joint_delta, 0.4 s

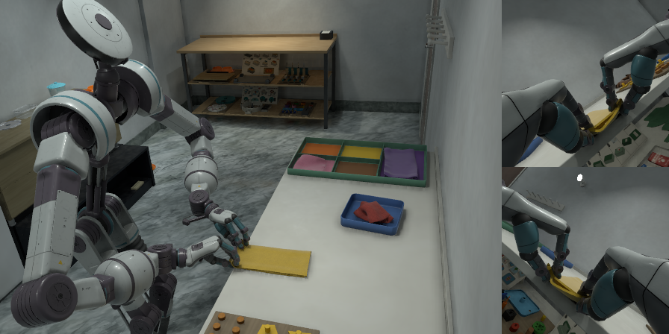R joints 34 58 -83 125 -68 -54 108, 453 -97 24, 66 27 -71, 65 27 71, 2, tips 23 43 155, 30 66 156, 6 65 154. L joints 35 50 -80 123 -64 -44 99, 460 0 24, 60 -37 -71, -60 38 -71, 0, tips 22 -44 154, 30 -65 156, 5 -65 155. Torso joints 530. Base. Camera 842 -1306 1024, -21 87 -45, 98 20 -7

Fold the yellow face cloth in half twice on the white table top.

R517507498515539505484498t500518494i499488496m500497499 L514504502513546503478499t503463484i498525488m502512493 B500500500
